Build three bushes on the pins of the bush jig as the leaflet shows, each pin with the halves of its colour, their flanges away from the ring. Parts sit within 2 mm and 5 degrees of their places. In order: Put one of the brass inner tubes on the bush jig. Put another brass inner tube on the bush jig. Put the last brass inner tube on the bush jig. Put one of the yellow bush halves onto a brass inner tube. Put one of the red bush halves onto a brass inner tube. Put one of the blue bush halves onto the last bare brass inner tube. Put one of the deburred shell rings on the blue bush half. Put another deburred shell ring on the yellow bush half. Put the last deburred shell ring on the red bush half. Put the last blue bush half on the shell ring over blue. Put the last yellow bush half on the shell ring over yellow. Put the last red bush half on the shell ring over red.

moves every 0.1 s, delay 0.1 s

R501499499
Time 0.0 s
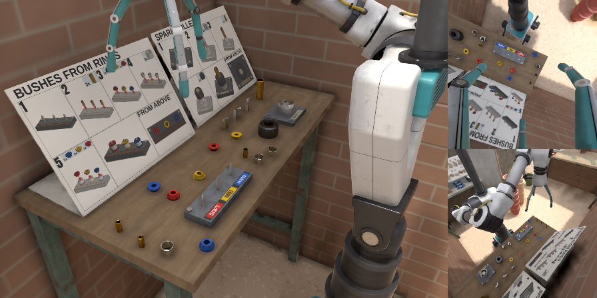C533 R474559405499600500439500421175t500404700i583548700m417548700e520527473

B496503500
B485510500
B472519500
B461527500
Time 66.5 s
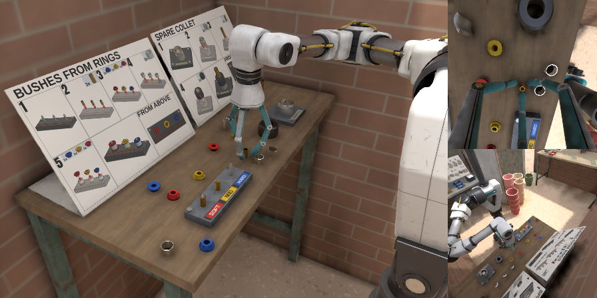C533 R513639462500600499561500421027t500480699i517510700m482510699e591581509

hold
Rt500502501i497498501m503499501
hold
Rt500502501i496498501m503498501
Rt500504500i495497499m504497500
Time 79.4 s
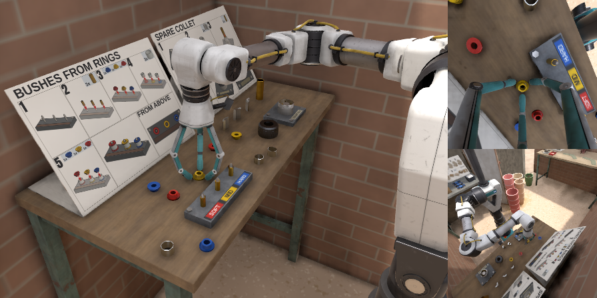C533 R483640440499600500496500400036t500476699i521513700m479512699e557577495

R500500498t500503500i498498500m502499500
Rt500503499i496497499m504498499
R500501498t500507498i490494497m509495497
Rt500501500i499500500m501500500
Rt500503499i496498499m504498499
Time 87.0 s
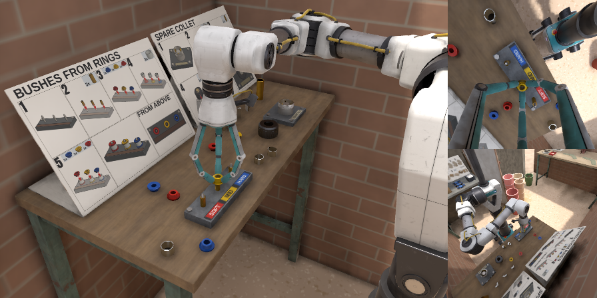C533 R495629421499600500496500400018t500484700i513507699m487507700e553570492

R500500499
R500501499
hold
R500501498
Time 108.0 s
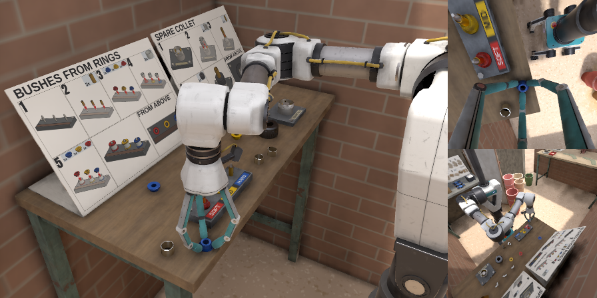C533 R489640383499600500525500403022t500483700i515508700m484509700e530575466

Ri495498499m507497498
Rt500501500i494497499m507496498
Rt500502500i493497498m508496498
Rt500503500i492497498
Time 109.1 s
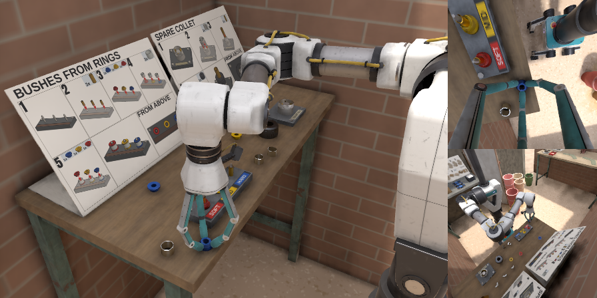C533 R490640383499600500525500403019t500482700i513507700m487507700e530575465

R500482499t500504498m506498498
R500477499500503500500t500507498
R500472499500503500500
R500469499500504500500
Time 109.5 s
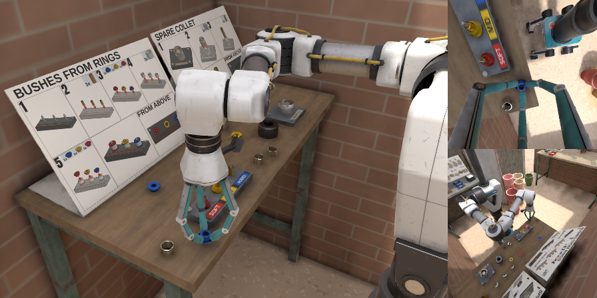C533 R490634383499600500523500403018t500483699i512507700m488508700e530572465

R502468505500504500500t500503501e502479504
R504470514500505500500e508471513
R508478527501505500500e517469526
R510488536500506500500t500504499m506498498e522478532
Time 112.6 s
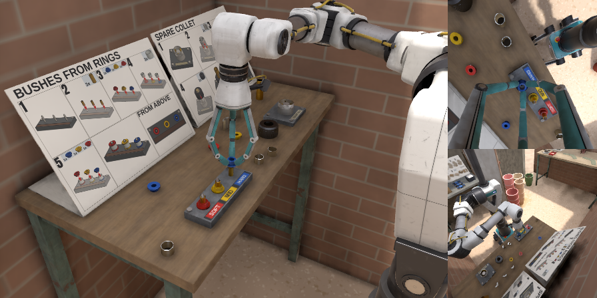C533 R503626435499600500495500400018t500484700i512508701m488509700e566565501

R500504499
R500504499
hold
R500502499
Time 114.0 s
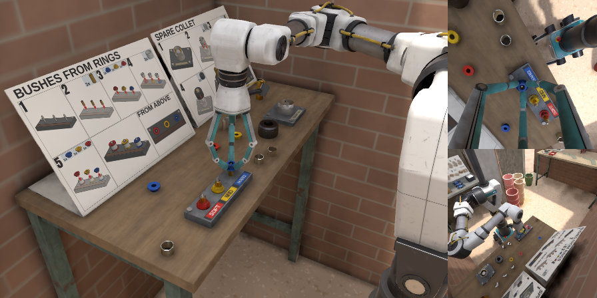C533 R503629435499600500495500400018t500484700i512508701m488509700e566567501

hold
R500502498e502499501
R500502498
R500503499
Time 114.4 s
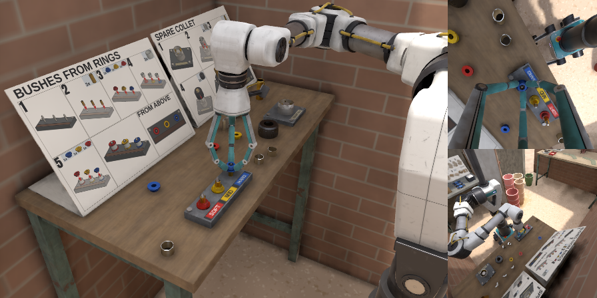C533 R503630435499600500495500400018t500484700i512508701m488509700e566567501

R500503499
R500505499
R500505498
R500506498
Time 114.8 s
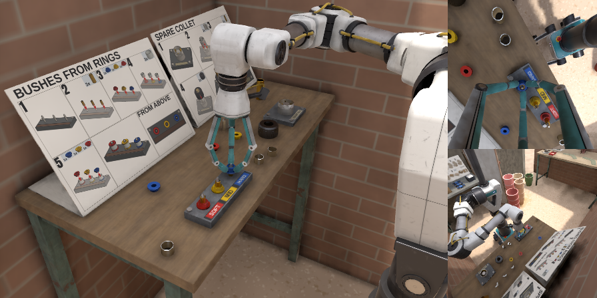C533 R503632435499600500495500400018t500484700i512508701m488509700e566568501

R500506498
R500506498
R500505498
R500503499
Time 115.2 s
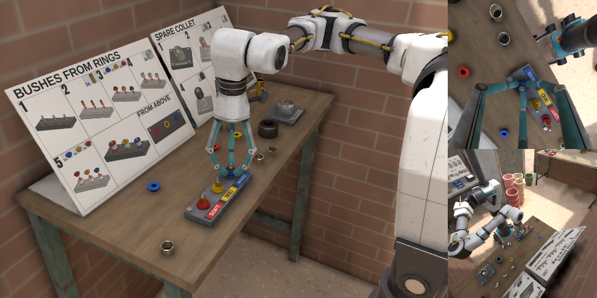C533 R503634435499600500495500400018t500484700i512508701m488509700e566569501

R500502499
R500502499
hold
hold
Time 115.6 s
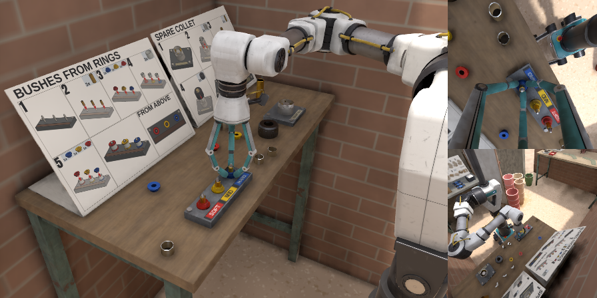C533 R503635435499600500495500400018t500484700i513508701m488509700e566570501

hold
R500501498
hold
R500502498
Rt500501499
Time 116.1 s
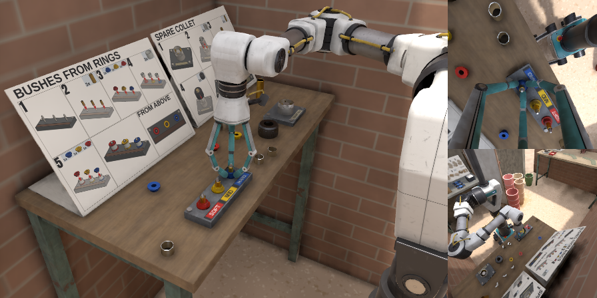C533 R503635435499600500495500400018t500484700i512508700m488509700e566570501

R500499499m506498498
Rt500502498i496498499
Rt500504498i496499499
Rt500506499
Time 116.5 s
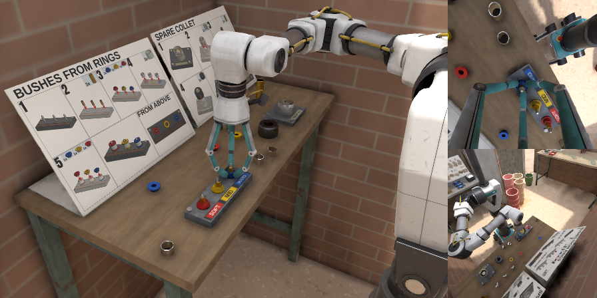C533 R502635435499600500495500400018t500483699i513508700m488509700e566570501

Rt500504500i495498499
hold
Rt500501500
Rt500501500i498499500m502499500
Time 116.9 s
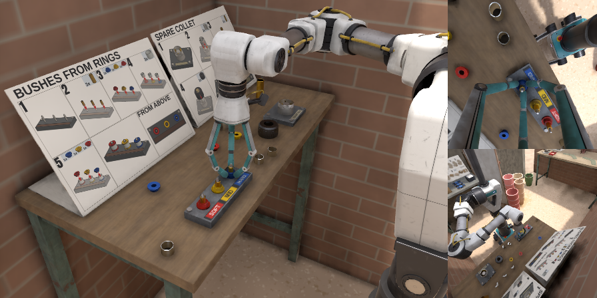C533 R502635435499600500495500400018t500484700i513508701m488510700e566570501

Rt500500499i501500500m499500500
Rt500499500i501501500m499501500
Rt500498500i502501500m499501500
Rt500498500i502501500m498501500
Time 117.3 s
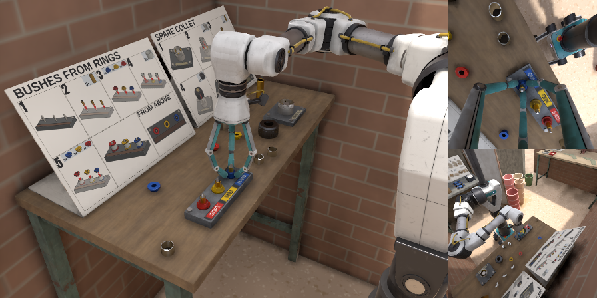C533 R502635435499600500495500400021t500483700i514509701m487510700e566570501

Rt500496500i504502500m496502500
Rt500491500i509505499m491504499
Rt500494500i507504499m492502499
Ri504502499
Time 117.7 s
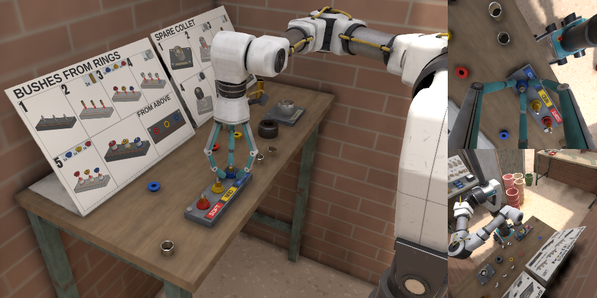C533 R502635435499600500495500400035t500475700i521512700m481513700e566570501

hold
hold
R501497498
R501495498
R501490498500499500500
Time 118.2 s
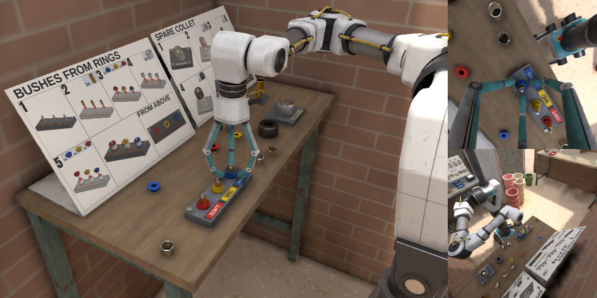C533 R503635435499600500495500400039t500474700i522513700m477513699e566570501

R500485498
R501479499
R503476502500499500500
R509477509500498500500
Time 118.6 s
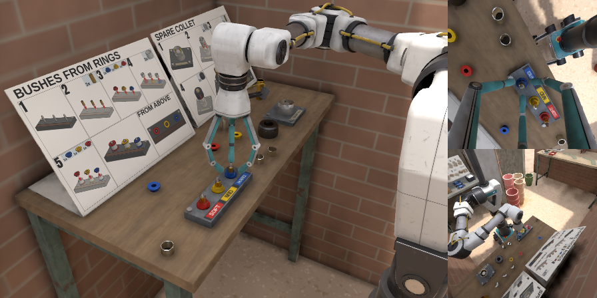C533 R503630435499600500496500400039t500474700i522513700m477513699e566568501

R516481516
R521489524500498500500
R525496528
R526500530500498500500
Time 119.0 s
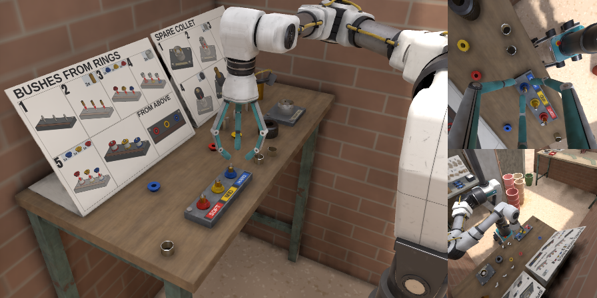C533 R508625441499600500498500400039t500474700i522513700m477513699e572565504

R526502530500498499500
R526503529500497499500
R524505527
R520512521500498500500
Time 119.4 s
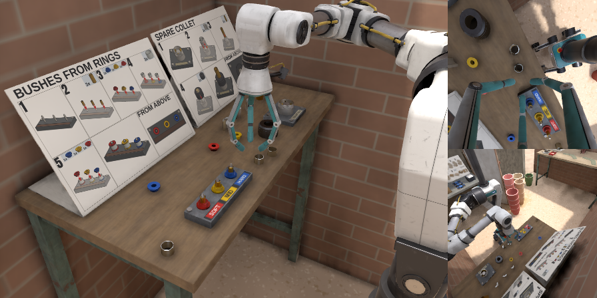C533 R516626451499600499501499400039t500474700i522513700m477513699e585566509

R514520514501498500500e525510506
R508526506
R504528501501498500500
R502524499
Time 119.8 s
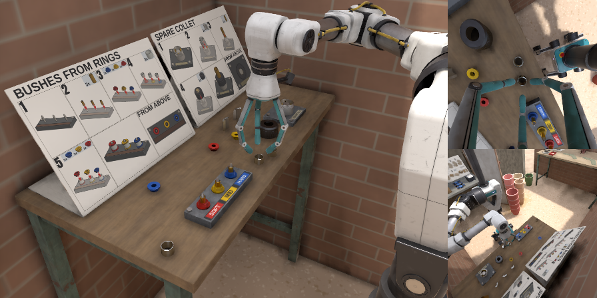C533 R521632456499600500503500400039t500474700i522513700m477513699e594569511

R501521498500499500500
R500514499
R500509498
R500504499
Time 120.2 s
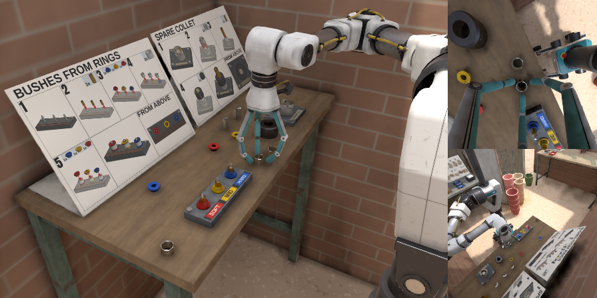C533 R521639456499600500504500400039t500474700i522513700m477513699e595573511

hold
hold
hold
Rt500504500i496498500m503498501
hold
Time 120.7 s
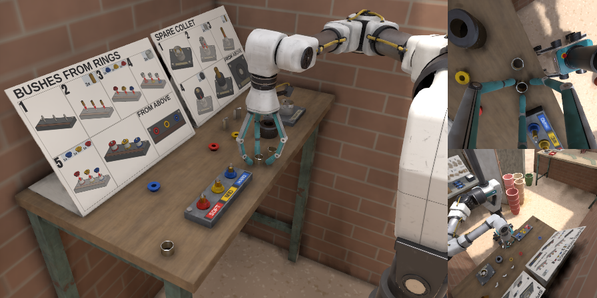C533 R521640456499600500504500400039t500475700i522513700m477513699e595574511

Rt500504500i496498500m504498500
Rt500505500i496497500m505497500
Rt500504500i496497500m505497500
Ri496497500m505497500
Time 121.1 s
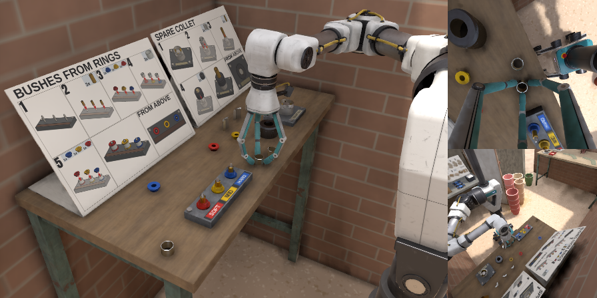C533 R521640456499600500504500400026t500481700i517510700m483510700e595574511

Ri496497500
Ri495497499
Rt500502500i495496499m504498499
Rt500503499i494496498m505497498
Rt500504499i494496498m506497498
Rm506497498
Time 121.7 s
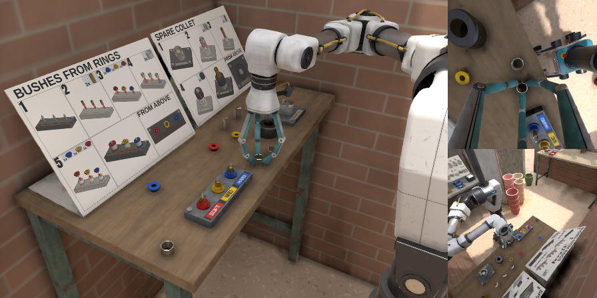C533 R521640456499600500504500400022t500481700i515508700m485508700e595574511

Rt500505498m507497498
hold
hold
R500496499
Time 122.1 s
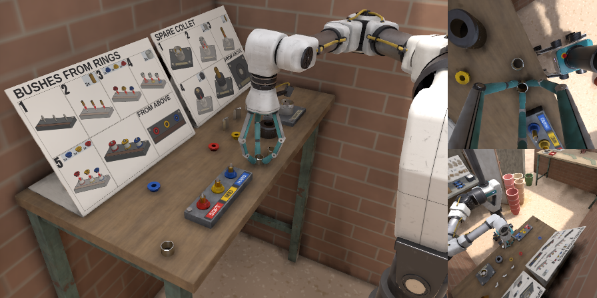C533 R521640456499600500504500400021t500482699i515508700m486508700e595574511

R500493499
R500488499
R500484499
R500479499500501500500
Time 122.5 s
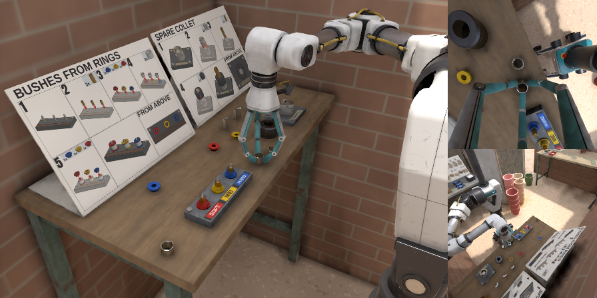C533 R521638456499600500504500400021t500482699i515508700m486508700e595573511

R501474498
R501470498500502500500
R499468495
R494468491500502499500
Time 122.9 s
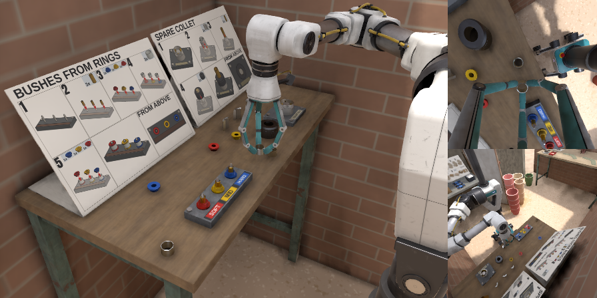C533 R521631456499600500503500400021t500482699i515508700m486508700e595569512

R488474485500502499500
R482483479500502499500e472488492
R478493474500502500500e470491491
R476498471500502500500e465496488
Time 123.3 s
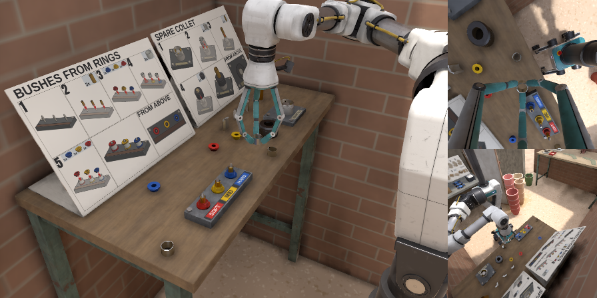C533 R518622453499600500501500400021t500482699i515508700m486508700e589564510

R475500472500502500500e467499488
R476500473500502500500
R478501475500502501500
R481503477
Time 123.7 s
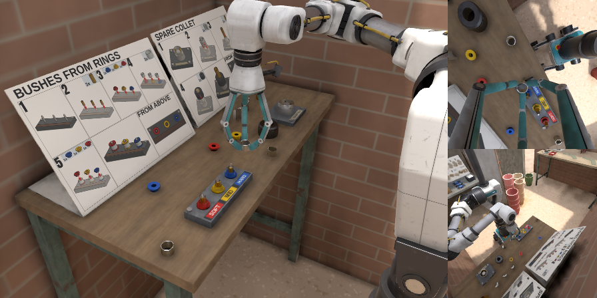C533 R510622444500600500498500400021t500482699i515508700m486508700e576563506

R484505480500501501500
R488506484500501500500
R492506488
R495505492
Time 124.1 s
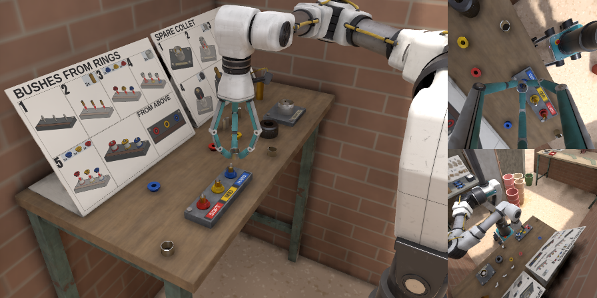C533 R504624438500600500497500400021t500482699i515508700m486508700e568564502

R497504495500501501500
hold
hold
hold
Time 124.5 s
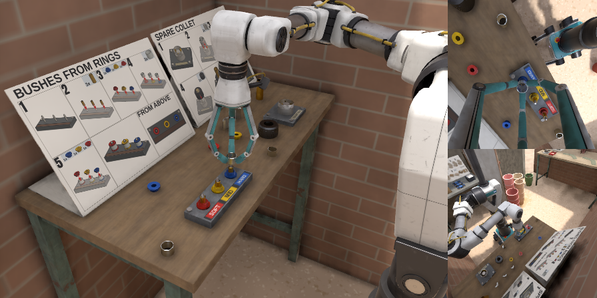C533 R503626436499600500496500400021t500482699i515508700m486508700e567565501

hold
R500499498
R500500497
R500501497
R500503497
R499503498
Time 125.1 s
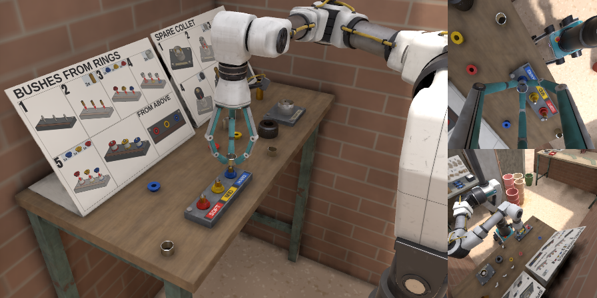C533 R503626436499600500496500400021t500482699i515508700m486508700e566565501

R499504498
R500505498
R500506498
R500506499
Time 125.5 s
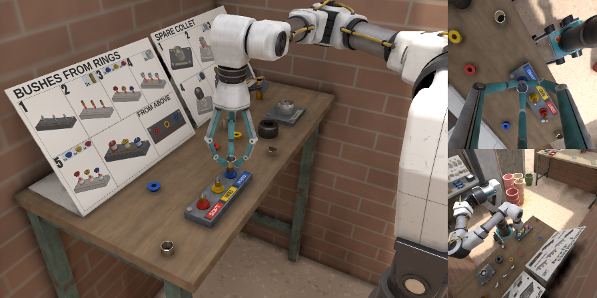C533 R502627435499600500496499400021t500482699i515508700m486508700e566566501

R500506499
R500506499
R500506498
R500504498
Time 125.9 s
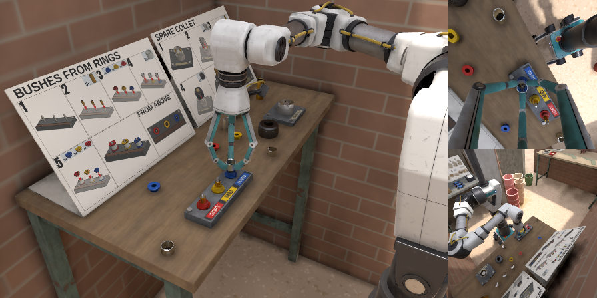C533 R502630435499600500496500400021t500482699i515508700m486508700e566567501

R500503498
hold
R500501498
hold
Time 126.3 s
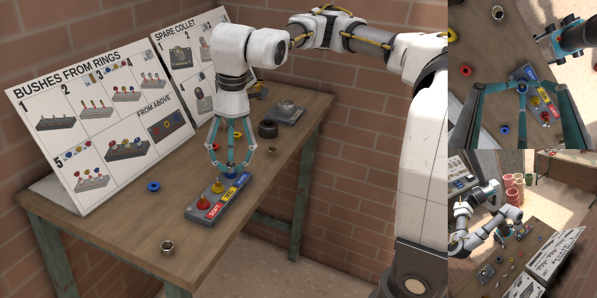C533 R502631435499600500496500400021t500482699i515508700m486508700e566568501

hold
R501500499
R501500499
R501501499
hold
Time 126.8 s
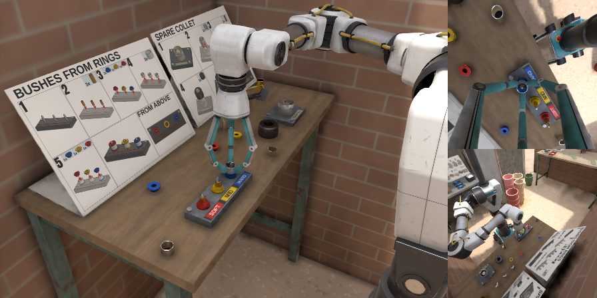C533 R502632435499600500496500400021t500482699i515508700m486508700e566568501

hold
R500500499
R500501499
R500502498
